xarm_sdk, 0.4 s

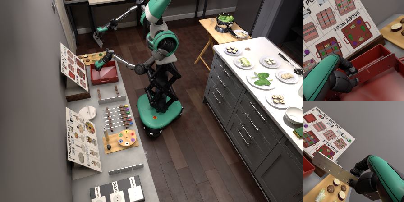R 520 -378 238, 51 14 -85, 82 22 53, 0, tips 15 41 123, 23 53 125, 5 53 125, -10 43 56, -22 42 51. L 572 -93 85, 13 -12 -98, -99 3 -13, 0, tips 15 -40 124, 24 -52 125, 6 -52 125, -10 -43 56, -22 -41 51. Base. Camera 539 1614 1435, -18 -65 -74, -96 27 0
right.set_servo_cartesian([520.5, -377.7, 237.6, 147.9, 0.0, 105.1])
right.set_gripper_position(0)
right.move_thumb(14.8, 41.0, 123.4)
right.move_index(22.6, 53.0, 124.9)
right.move_middle(5.3, 52.8, 124.7)
right.move_ring(-10.4, 43.1, 55.7)
right.move_little(-22.1, 42.2, 50.8)
left.set_servo_cartesian([572.4, -92.6, 85.5, -172.2, -6.4, -92.6])
left.set_gripper_position(0)
left.move_thumb(14.9, -40.2, 123.6)
left.move_index(24.3, -51.7, 124.8)
left.move_middle(5.9, -52.1, 124.7)
left.move_ring(-10.0, -43.0, 55.6)
left.move_little(-21.8, -41.5, 50.8)
base.move(0.0, 0.0, 0.0)

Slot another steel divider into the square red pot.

right.set_servo_cartesian([519.8, -377.7, 238.4, 147.8, 0.0, 105.1])
right.set_gripper_position(5)
right.move_thumb(16.6, 59.2, 115.6)
right.move_index(21.0, 44.4, 121.5)
right.move_middle(5.6, 46.0, 121.4)
right.move_ring(-10.6, 43.4, 55.6)
right.move_little(-21.7, 42.2, 50.7)
left.set_servo_cartesian([571.3, -92.7, 80.5, -172.2, -6.5, -92.6])
left.set_gripper_position(1)
left.move_thumb(17.0, -59.7, 115.5)
left.move_index(21.4, -41.9, 120.3)
left.move_middle(5.5, -43.6, 120.2)
left.move_ring(-10.1, -43.2, 55.2)
left.move_little(-21.4, -41.5, 50.8)
base.move(0.0, 0.1, 0.0)
